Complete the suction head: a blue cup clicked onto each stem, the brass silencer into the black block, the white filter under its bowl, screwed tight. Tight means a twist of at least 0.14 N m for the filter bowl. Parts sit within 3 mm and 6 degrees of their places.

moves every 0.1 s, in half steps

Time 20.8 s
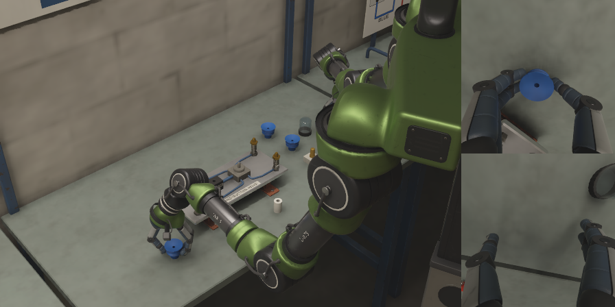C537 R591812706500600500411500546126t500425646i512574647m488574647e590734631 L458814561506600500400506503037t500528646i512473647m488472647e526759493

Lt500485494i500511496m500512496
Lt500475489i500519493m500520493
Lt500481493i500514496m500516495
Lt500484495i500513497m500515496
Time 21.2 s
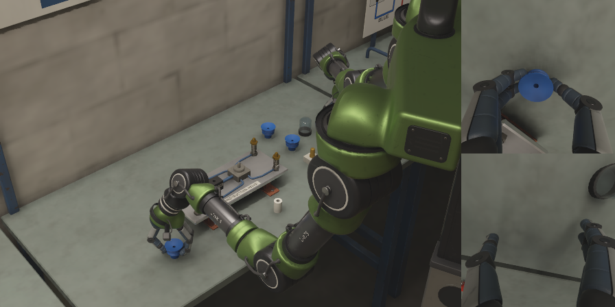C537 R591812706500600500411500546126t500425646i512574647m488574647e590734631 L458815561506600500400506503034t500525644i512474646m488473646e526759493

hold
L502494499i500513496
L499480503500502500500
L495462510500506500500
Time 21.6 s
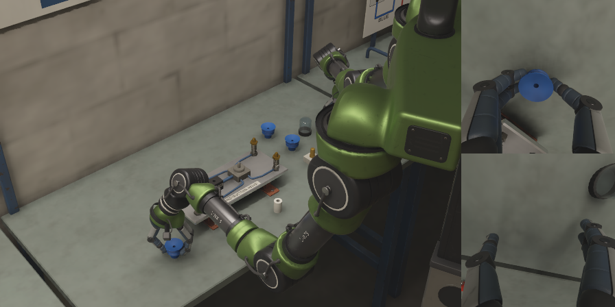C537 R591812706500600500411500546126t500425646i512574647m488574647e590734631 L458814562506600500400506503035t500525644i512474646m488473646e526759493

L485440531500514500500
L476426551500522500500
L472412575500530500500
L472406592500534500500
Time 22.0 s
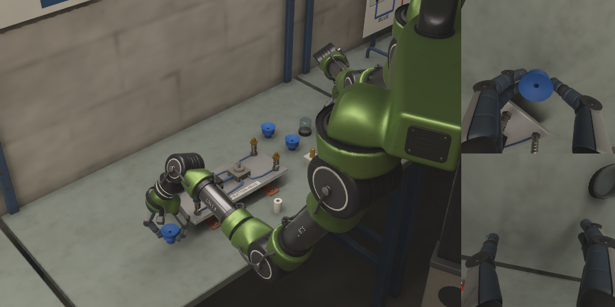C537 R591812706500600500411500546126t500425646i512574647m488574647e590734631 L455806567506600500401506510034t500525644i512474646m488473646e522756499

L476402603500538500500
L484402608500538500500
L495404613501538502500
L505406614501538502500
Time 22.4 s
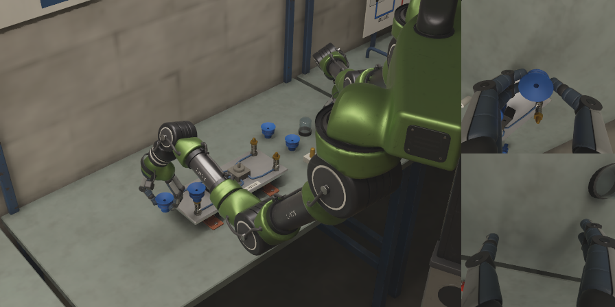C537 R591812706500600500411500546126t500425646i512574647m488574647e590734631 L452790585506600497405507532034t500525644i512474646m488473646e516746511

L516416609503536501500
L522426600502532499500
L527442585502526499500
L528456572500520500500
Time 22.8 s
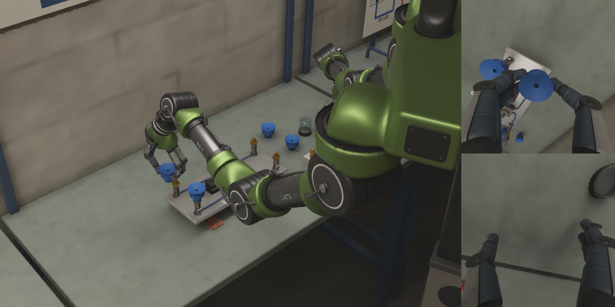C537 R591812706500600500411500546126t500425646i512574647m488574647e590734631 L454778601506600497413507548034t500525644i512474646m488473646e513735522

L522476552
L518490536
L509500518
L507502507503502501500
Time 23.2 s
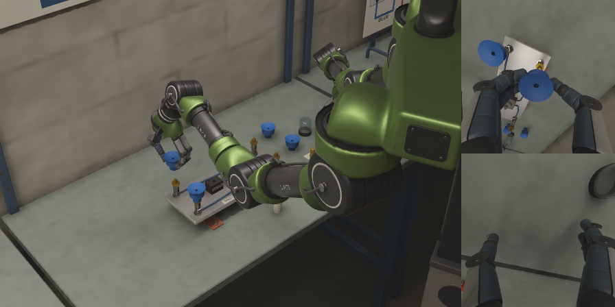C537 R591812706500600500411500546126t500425646i512574647m488574647e590734631 L457776609505600496415507552034t500525644i512474646m488473646e513730527

L503498501
hold
hold
hold
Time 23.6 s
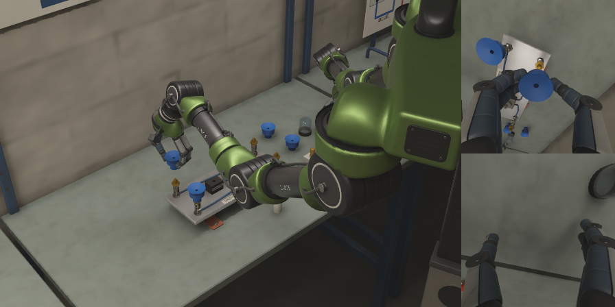C537 R591812706500600500411500546126t500425646i512574647m488574647e590734631 L457776609505600497416506553034t500525644i512474646m488473646e513730527

L501512497499500498500
L498526497
L498538497
L500542496
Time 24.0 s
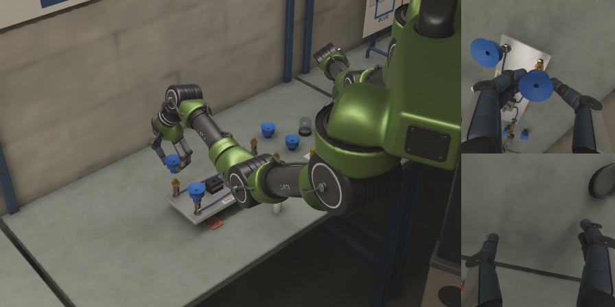C537 R591812706500600500411500546126t500425646i512574647m488574647e590734631 L457780609506600496416507553034t500525644i512474646m488473646e513730527

L501540497
L502536496
L502528496
L502526496
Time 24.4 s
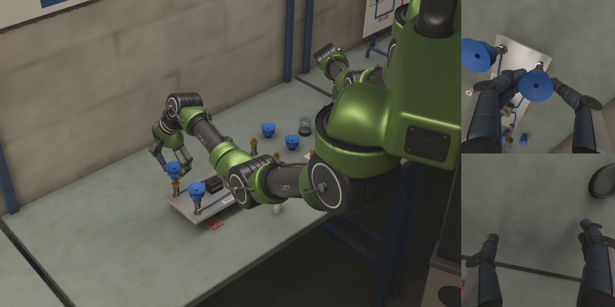C537 R591812706500600500411500546126t500425646i512574647m488574647e590734631 L457785609506600496416507553034t500525644i512474646m488473646e513730527

L501522497
L501524497
L501522497
L502520496
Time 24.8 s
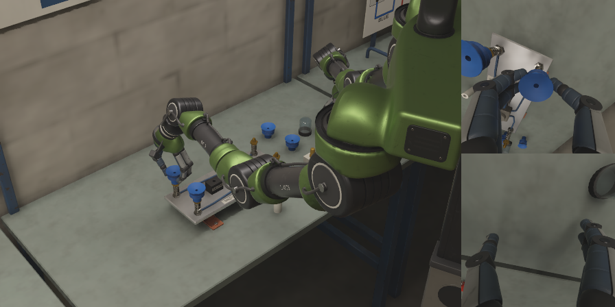C537 R591812706500600500411500546126t500425646i512574647m488574647e590734631 L457789609506600496416507553034t500525644i512474646m488473646e513730527

L502514496
Lt500482494i500515495m500518494
L501502497t500480493i500517495m500520494
L501494494t500477491i500519494m500521493
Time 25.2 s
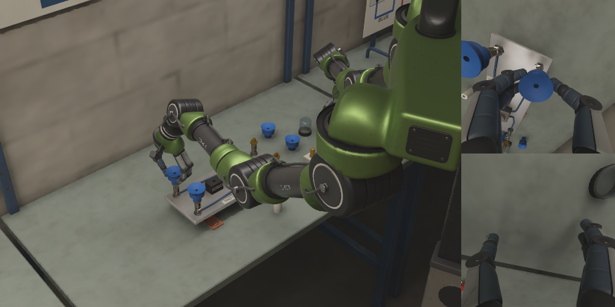C537 R591812706500600500411500546126t500425646i512574647m488574647e590734631 L457789609506600497416507553034t500525644i512475646m488473646e513730527

hold
hold
L502494496t500483495i500515496m500517495
Lt500485496i500513497m500515496
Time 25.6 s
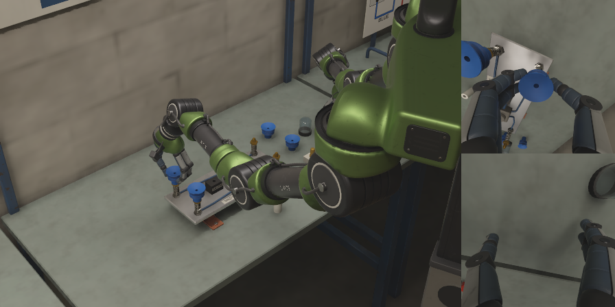C537 R591812706500600500411500546126t500425646i512574647m488574647e590734631 L457789609506600496416507553034t500525644i512475646m488473646e513731527

Lt500484495i500514496m500516495
Lt500480493i500516495m500518494
R498494497t500504500i500496500m500496500 Lt500484495i500513497m500515496
R492480503502494503500t500512500i500488500m500488500 L501498497t500495499i500504499m500505499
R479464509503484505500 Lt500501500i500499500m500499500
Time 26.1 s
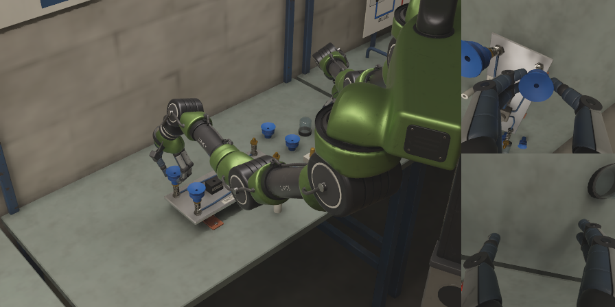C537 R590811706500600500411500546121t500430646i512568647m488568647e590735631 L457789609506600496416507553035t500526644i512474646m488473646e513731527

R454448513505468511500t500511499i500490499m500490499 L501500497t500502500i500498500m500498500
R429440515503452515500t500511499i500489499m500490499 Lt500503500i500497500m500497500
R405438511501438521500t500511500i500489500m500489500 L502498496t500504500i500496500m500496500
R392440506501426521500t500512500i500488500m500488500 L502492496t500512500i500488500m500489500
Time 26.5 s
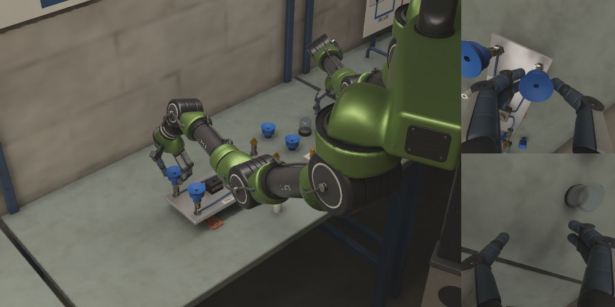C537 R581803709493600501404493526092t500445645i512554646m488554646e587737629 L457789609506600496416507553042t500529645i512471646m488470646e513730527

R387444499500420519500t500513500i500487500m500487500 L502474496t500511501m500491500
R387448492501416516500t500501500i500499500m500499500 L501456494m500493500
R391454487501414513500t500509500i500493500m500493500 L499436491500496500500
R395460482502414511500t500504500i500496500m500496500 L494422483500494500500t500502500
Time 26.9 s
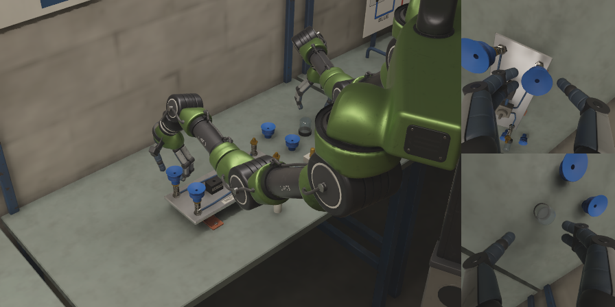C537 R564795709484599495403484484074t500454646i512545647m488546647e582739625 L457784609506600496415507553062t500540646i512461646m488461646e513731527

R399464480504414507500t500505500i500495500m500495500 L481418460500490500500
R402468478505414504500t500507499i500494500m500494500 L468422435500486500500
R407474477506414501500t500517498i500487499m500487499 L453434409499482498500
R410480475508414497500t500499500i500499500m500499500 L444446391499480498500
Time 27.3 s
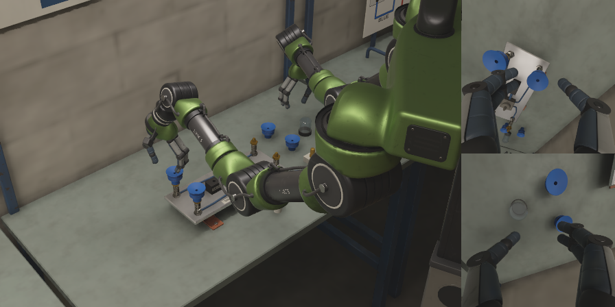C537 R548791706485598490421482442054t500465645i512536646m488537646e576741621 L453773602506600497412507547064t500541645i512460646m488460646e511733523

R413490476509414496500i500504500m500503500 L439458380499480498500
R417500475512416492500 L438470378500480500500
R424516478512422492500m500503500 L441482383498480501500
R431534478513428491500 L446494394498482501500
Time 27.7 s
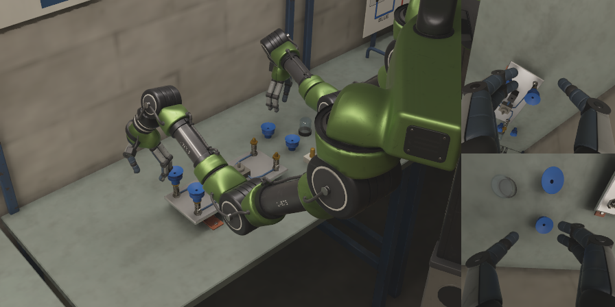C537 R535790702493599490454488412063t500459645i512540646m488539646e572743617 L443767584506600498408507537064t500541645i512460646m488460646e508739515

R448550482511444495500 L456504410498486501500
R463558483509460496500 L464512426500488500500
R480554487506476498500 L475516447
R491542489 L484518465
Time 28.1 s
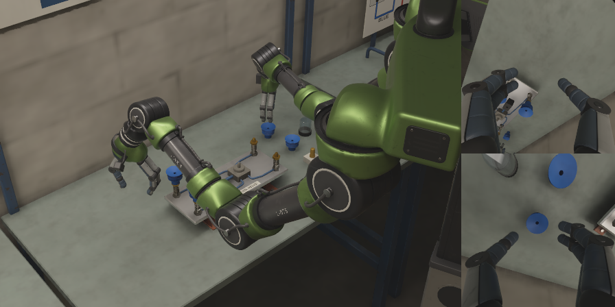C537 R528799700499600493478493403063t500459645i512540646m488539646e570745612 L437769572506600498405507531064t500541645i512460646m488460646e506742509

R496526493 L491514479
hold
L500502496
hold
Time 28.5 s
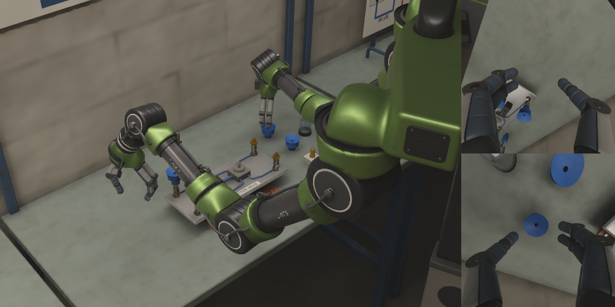C537 R527802700499600494480494402063t500459645i512540646m488539646e570746612 L436771569506600498405507530064t500541645i512460646m488460646e506743507

hold
hold
R503514501
R505534504
R505550504
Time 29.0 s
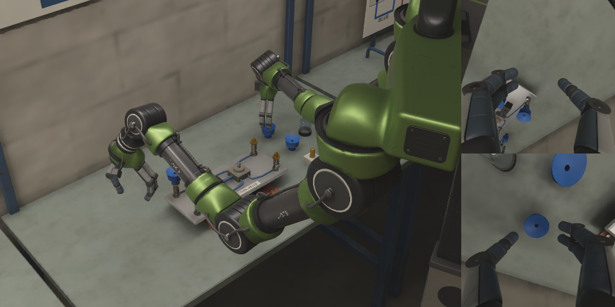C537 R527803700499600494480494402063t500459645i512540646m488539646e570746612 L436771569506600498405507530064t500541645i512460646m488460646e506743507

R504556502
R502548499
R501538497t500504500i500496500m500496500
R501524497t500512500i500488500m500488500
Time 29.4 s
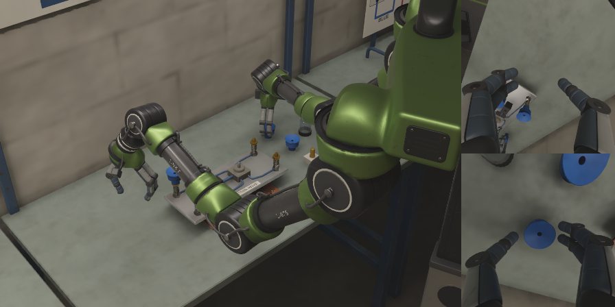C537 R528812701499600494480494402063t500459645i512540646m488539646e570745613 L436771570506600498405507530064t500541645i512460646m488460646e506743507

R501514497t500512500i500488500m500488500
Rt500512500i500488500m500488500
Rt500508500i500492500
Rt500507498i500495499m500495499
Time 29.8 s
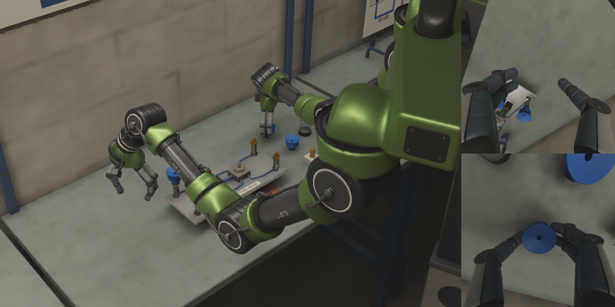C537 R528814701499600494480494402037t500472646i512527647m488527647e570744613 L436771569506600498405507530064t500541645i512460646m488460646e506743507

Rt500516494i500488496m500488496
Rt500525489i500480493m500480493
R502498496t500525489i500479493m500479493
Rt500525490i500478493m500478493
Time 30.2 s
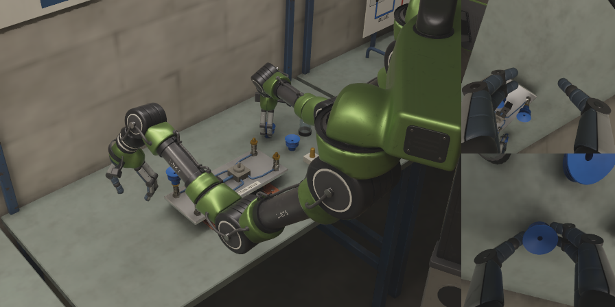C537 R528815701499600494480494402034t500475644i512526646m488526646e570745613 L436771569506600498405507530064t500541645i512460646m488460646e506743507

hold
R501494497
R500480493500498500500
R499460487
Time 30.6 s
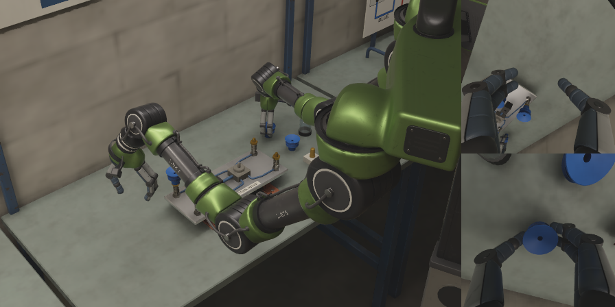C537 R528814700499600494480494402034t500475644i512526646m488526646e570745613 L436771569506600498405507530064t500541645i512460646m488460646e506743507

R492440469500494500500
R485424450500490500500
R478412429500486500500
R475404414500484500500
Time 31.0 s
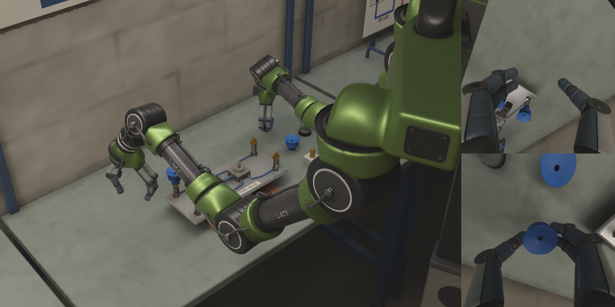C537 R525802693499600494485494401034t500475644i512526646m488526646e571749608 L436771569506600498405507530064t500541645i512460646m488460646e506743507

R472402401500484500500
R471402397498482501500
R469404394497482499500
R470408395497482499500
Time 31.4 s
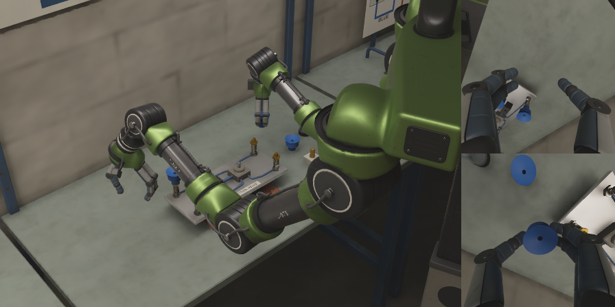C537 R521788678499600494494494400034t500475644i512526646m488526646e572754599 L436771569506600498405507530064t500541645i512460646m488460646e506743507

R468416399499484498500
R472428406499486498500
R476442418499488498500
R480458429497490499500
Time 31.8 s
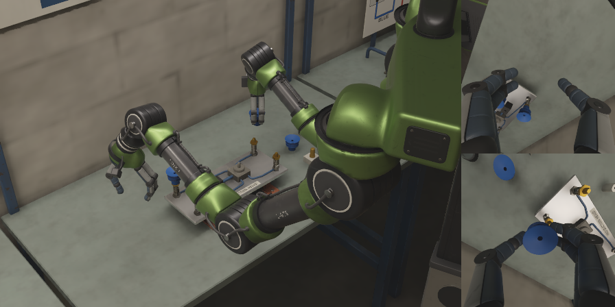C537 R517777664500600495502494400034t500475644i512526646m488526646e571757593 L436771569506600498405507530064t500541645i512460646m488460646e506743507

R484476446
R489490462
R495498477
hold
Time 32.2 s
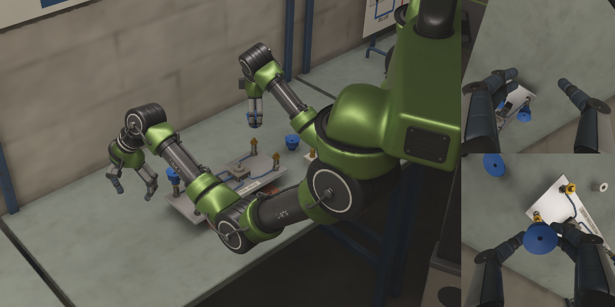C537 R515775659500600494504494400034t500475644i512526646m488526646e571757591 L436771569506600498405507530064t500541645i512460646m488460646e506743507

hold
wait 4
R500500500
Rt500524491i500477492m500477492
hold
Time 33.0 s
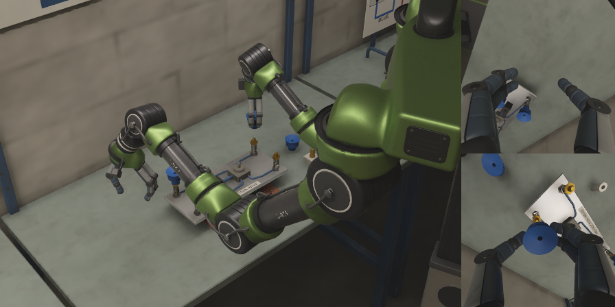C537 R515776658500600493504493400034t500475644i512526646m488526646e571757590 L436771569506600498405507530064t500541645i512460646m488460646e506743507

hold
hold
R501510497
R501524497
R501538497
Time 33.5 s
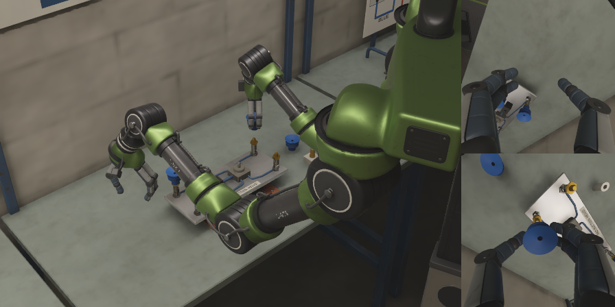C537 R515778659500600493504493400034t500475644i512526646m488526646e571758590 L436771569506600498405507530064t500541645i512460646m488460646e506743507

R499542498
R502542499
R502536499
R502530499
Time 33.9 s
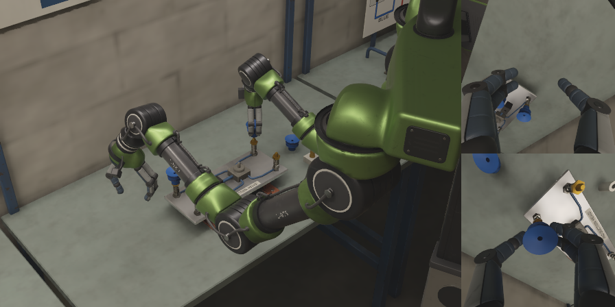C537 R515784659500600493504493400034t500475644i512526646m488526646e573759589 L436771569506600498405507530064t500541645i512460646m488460646e506743507

R501526497
R501524497
R501522497
R501522497
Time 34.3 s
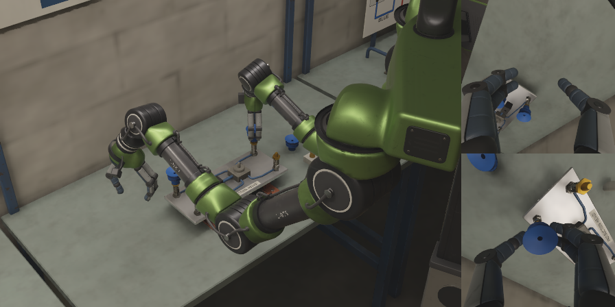C537 R514788659500600493504493400034t500475644i512526646m488526646e574759588 L436771569506600498405507530064t500541645i512460646m488460646e506743507

R501520497
R501516497
R502510499t500523492
R502502499
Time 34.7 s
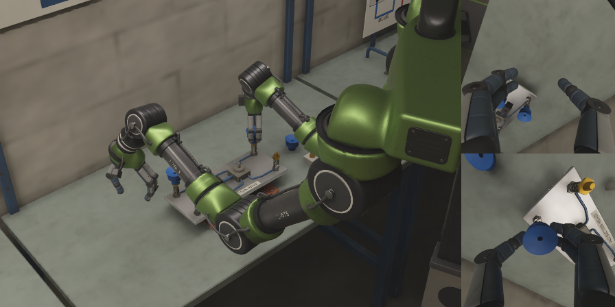C537 R515790658500600494504494400033t500476644i512526646m488526646e574760587 L436770569506600498405507530064t500541645i512460646m488460646e506743507

R502494499
hold
R502494499
hold
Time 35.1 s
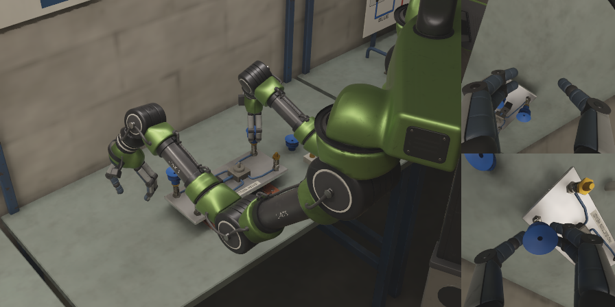C537 R515789658500600493504493400034t500475644i512526646m488526646e574760587 L435771569506600498405507530064t500541645i512460646m488460646e506743507

hold
R502496499t500518495i500483495m500482495
R501498497t500506499i500494499m500494499
Rt500499500i500501500m500501500
Rt500498500i500502500m500502500
R501496497t500497500i500503500m500503500
R501492497t500497500i500504500m500504500
R501474497t500488500i500511500m500511500
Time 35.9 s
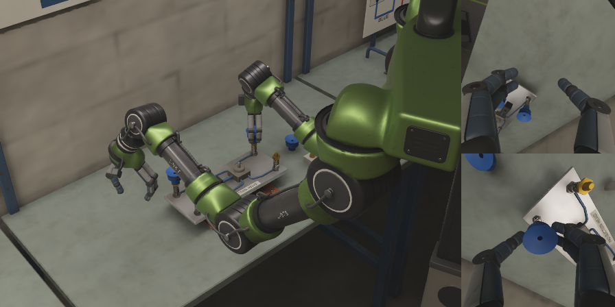C537 R514789658500600493504493400041t500471645i512530647m488530647e574760587 L436771569506600498405507530064t500541645i512460646m488460646e506743507

R502452499t500488501
R508432502
R518424510
R541436526500502500500
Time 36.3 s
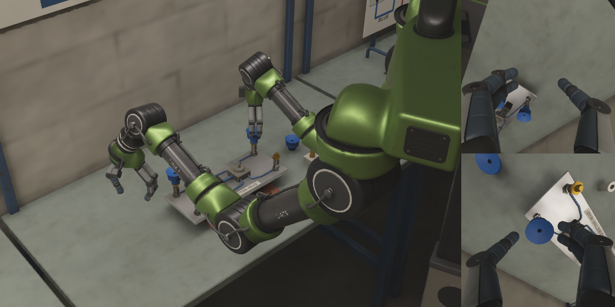C537 R515782659500600494504494400062t500460645i512539647m488539647e573759589 L436771569506600498405507530064t500541645i512460646m488460646e506743507

R564456544t500499500
R590488561500504500500
R604518573500504500500
R612546577500504500500
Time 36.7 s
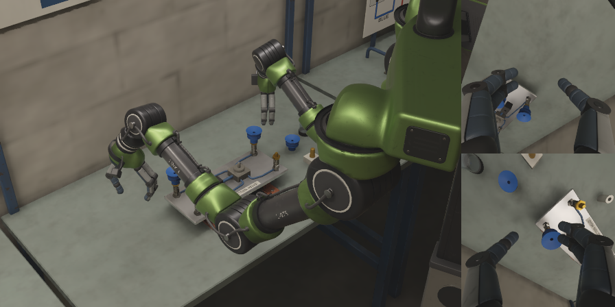C537 R526777667500600493502493400063t500459646i512540647m488539647e576758593 L436771569506600498405507530064t500541645i512460646m488460646e506743507

R608568575
R595582565502504499500
R579592552
R556590535503504501500
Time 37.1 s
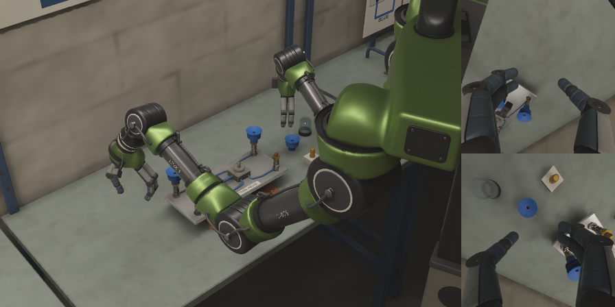C537 R542789679500600493501493400063t500459646i512540647m488539647e583760594 L436771570506600498405507530064t500541645i512460646m488460646e506743507

R539582523
R522564512
R510548505
R506528501
